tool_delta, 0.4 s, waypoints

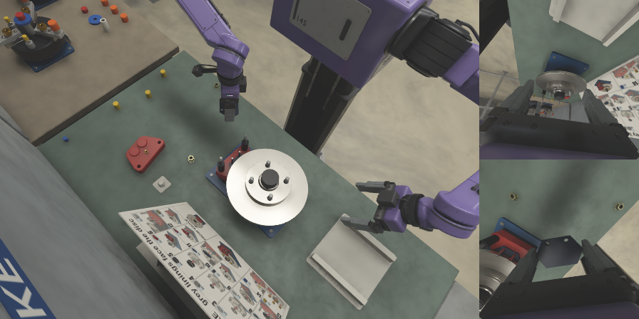R 2 737 544, 0 100 0, -4 0 100, 85. L 320 689 219, -56 77 32, -51 0 -86, 94. Base. Camera 888, 4 90 44, 100 -5 0

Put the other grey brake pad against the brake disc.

R484404480500500558490 L500500500 B500500500
